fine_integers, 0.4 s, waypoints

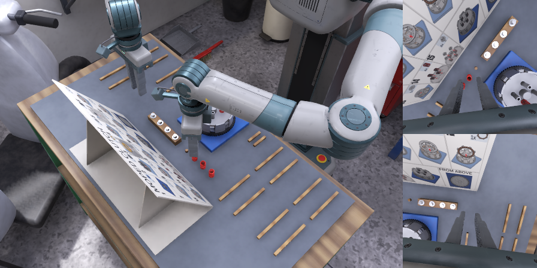R 615 -166 111, 0 0 -100, -2 -100 0, 26. L 616 89 78, 0 0 -100, -71 -71 0, 36. Camera 976 531 909, -39 -45 -81, -75 66 -1
61525,-16552,11096,31386,-268,39,2559,61589,8884,7769,-29019,12023,-12,3559

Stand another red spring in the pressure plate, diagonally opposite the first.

61546,-16538,11088,31390,-266,38,2559,61785,9084,3496,-29026,12022,-8,3559
